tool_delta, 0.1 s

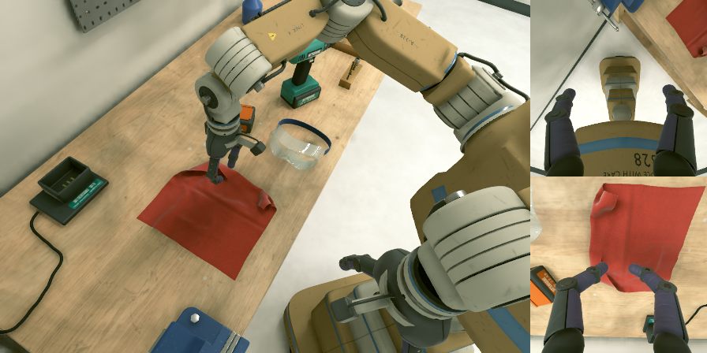R -38 592 417, 0 100 0, -49 0 -87, 30, tips 0 -24 146, 0 23 147. L 173 432 84, 0 100 0, -27 0 96, 126, tips 0 75 146, 0 -74 147. Camera 709, 7 82 56, 100 -9 0

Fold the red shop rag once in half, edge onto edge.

R505503504500500501493t500505500i500495500 L500500500500500500500
